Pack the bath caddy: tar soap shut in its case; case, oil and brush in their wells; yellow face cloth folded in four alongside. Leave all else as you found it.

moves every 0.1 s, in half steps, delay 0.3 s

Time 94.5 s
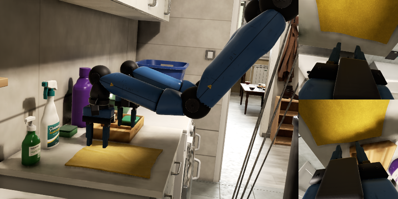C510 R482592598500600499402500519044e561548596 L463593529500600501598500481044e538544505

R446512515 L458512519
R446512517 L460512518
R448510516 L463512520
R450510514 L465510520
R453510511 L468506517
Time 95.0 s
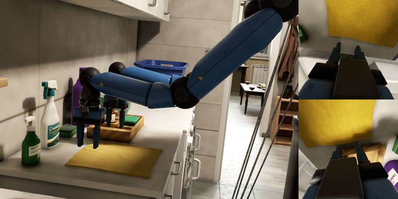C510 R470595601501600499402501519044e549541598 L453595534500600500598500481044e529537508

R465506510 L476504512
R477504506 L483504507
R488502504 L492502503
R498498500
hold
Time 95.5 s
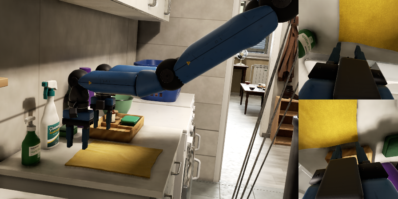C510 R456598604501600499402501519044e535527600 L444598538500600500598500481044e518525512

L500498500
hold
hold
hold
hold
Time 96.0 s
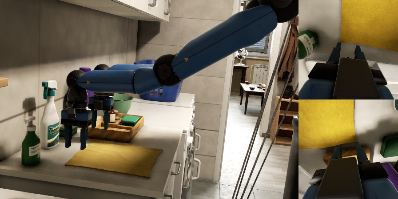C510 R455598605500600499402500519044e533525600 L443599539500600501598500481044e517523513

R502504500 L502504500
R502516500e502520500 L502516500e500518500
R500532500e502538500 L500532500e500536500
R500544500e500544500 L500544500e500544500
R498544500e500540500 L498544500e500540500
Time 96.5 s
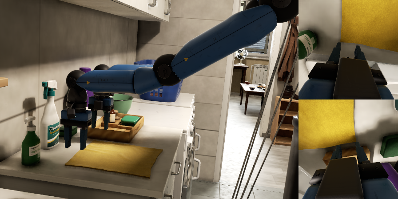C510 R455599605500600499402500519044e533525600 L443599539500600501598500481044e516523513

R498538500e500542500 L500538500e500542500
R500522500e502532500 L500522500e502532500
L502508500
hold
R502500500
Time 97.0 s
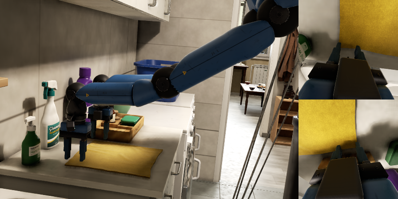C510 R455610605500600499402500519044e533536600 L443610539500600501598500481044e516534513

hold
hold
R500502500 L500502500
R500508500 L500506500
R500512500 L500510500
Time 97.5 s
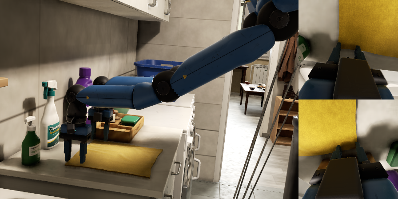C510 R455611605500600499402500519044e533538600 L443611539500600501598500481044e517535513

R502514500 L502514500
R502512500 L502514500
R500510500 L500510500
R500508500 L500508500
hold
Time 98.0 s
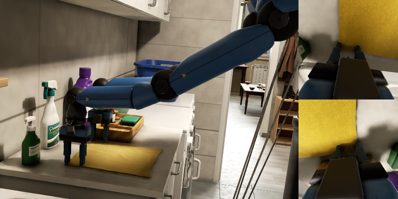C510 R455613605500600499402500519044e533537600 L443613539500600501598500481044e516534513

hold
R500508500
hold
hold
hold
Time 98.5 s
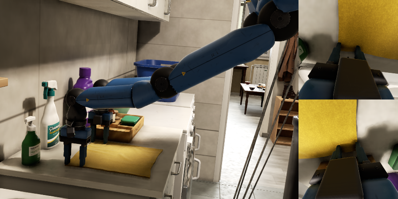C510 R455614605500600499402500519044e532536600 L443614539500600501598500481044e515533513

hold
R500508500500500500494 L502508500500500500494
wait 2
R500506500
hold
R500508500
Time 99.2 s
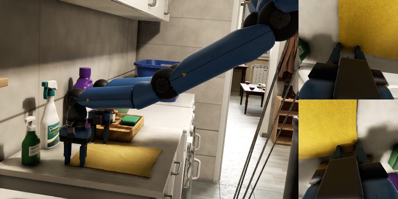C510 R455614605500600499402500519039e532536600 L443614539499600501598501481042e515533513

R502508500500500500497 L502506500500500498496
L502508500
R504508499500500500495 L504508499500500500496
R506508499 L506508499
R508508499500500498496 L508508497498500498496
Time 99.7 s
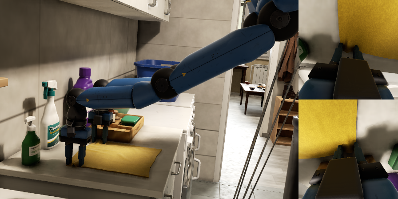C510 R455614605499600499402499519035e532536600 L443614539500600501598500481035e515533513

R508508499 L508508497
R506508499500500500496 L508508499500500500496
R508508499 L508508499
R508508499500500498496 L508508497500500498496
R508508499 L508508497
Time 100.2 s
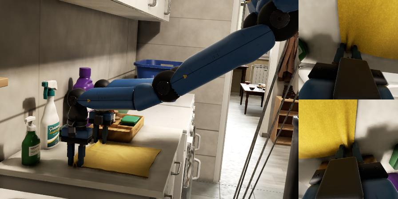C510 R456614605499600499402499519023e534538600 L444614539499600500598501481023e517535513

R506508499500500498496 L508508497500500498496
R508508499
R508508499500500500496 L506508499500500498496
L508508499
R506508499502500498497 L508508497498500500497
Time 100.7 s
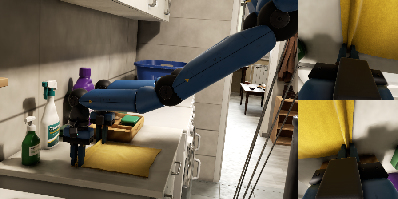C510 R457614604499600499402500519015e535540599 L445614538499600501598501481015e519538512

R508508499 L508508497
R508508499500500500497 L508510497500500498496
R508508499 L508508497
L508508497
R506508499
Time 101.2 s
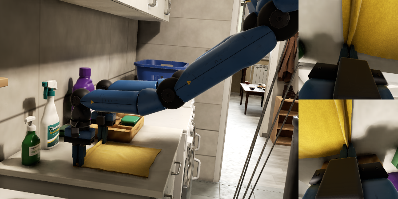C510 R458614604499600500402499519005e537542599 L446614538499600500598501481008e520540512

hold
hold
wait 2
L504510497
hold
hold
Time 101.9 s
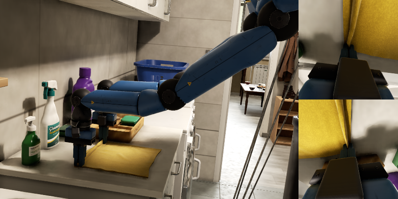C510 R459614604499600500402499519005e538543599 L447614538499600501598501481007e521541512

hold
R504498501 L504498497500498500500
R504488501500498500500 L506488497498498502500
R504478499501498506500 L506478497499500506500
R508468497502500510500 L508470497501500508500
R512466496502500510500 L512466496502500510500
R514466496504500510500 L514466496502500512500
R515468496504500510500 L517468495502500510500
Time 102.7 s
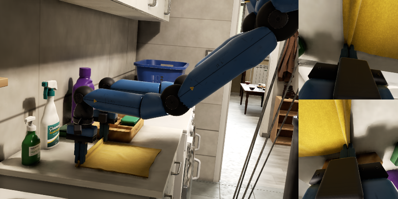C510 R460611604496600500402496518005e541546599 L448611538496600501598504482007e524545511

R517470495502500512500 L519470495502500510500
R519472495502500512500 L521474495502500510500
R523474494502500510500 L523474494504500510500
R527476494502500510500 L528474496504500510500
R529478493502500510500 L532478495502500510500
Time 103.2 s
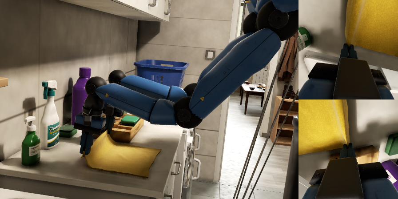C510 R464602603486599502403486518005e550554598 L452602537485599502597515482007e534553508

R529480493504500510500 L533480493502500510500
R531482491504500510500 L533482491502500510500
R533486493502500512500 L533486491502500510500
R536488494502500512500 L535488490502500510500
R538490494502500510500 L537490492502500510500
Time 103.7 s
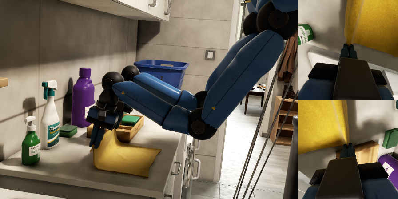C510 R472595601476597504405476518005e561561596 L460595535476597505595525483007e544561505

R540492494502500510500 L537492492502500510500
R539496492502500512500 L537496492502500510500
R537498492504500512500 L537498492502500510500
R537502492504500510500 L537500492502500510500
R537504492502500510500 L538502494502500510500
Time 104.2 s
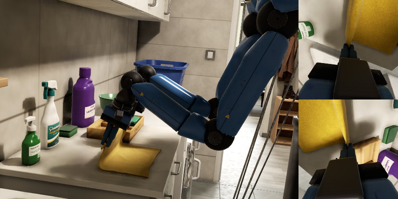C510 R482592599466594505408466517005e574567595 L470592533466594506592535483007e557567501

R537508492502500510500 L538508496502500510500
R537510490502500510500 L538512496502500512500
R537512490502500512500 L536514494504500512500
R535514490502500512500 L533514493504500510500
R531516493502500512500 L531516491502500510500
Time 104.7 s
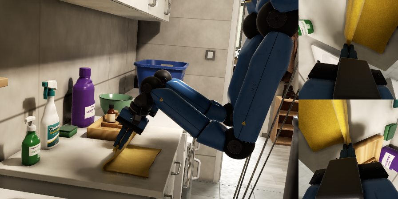C510 R493593597457590508411457516005e590571595 L481593531457590507588544484007e571571496

R530518495502500512500 L529518491502500510500
R524516496502500510500 L525518494501502508500
R517514495501500508500 L518514497501502506500
R508508497 L510508498501500504500
hold
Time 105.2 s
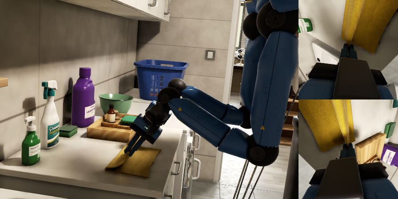C510 R502598595448585509416447516005e607572595 L490598529448585509584553485007e586572489

hold
R500500500
hold
hold
L500500500
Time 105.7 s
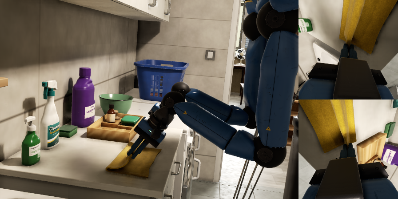C510 R503599595446584509418445516005e611572596 L492599529446584510582555484007e591572486

hold
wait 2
R502502500502500502500 L502504500500500502500
R504504499503500504500 L506506499
R508506499501500506500 L510506496501500504500
R512508500501500506500 L512508496503500506500
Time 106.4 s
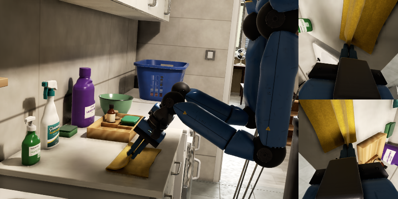C510 R503599595446584509418445516005e611572596 L491599529446584510582555484007e590572487

R516510499501500508500 L514510496503500508500
R516512498502500510500 L514512498501500508500
R515512496504498510500 L514514498501500508500
R515514496503498508500 L514514496501500508500
R514514498501500508500 L514514496501500508500
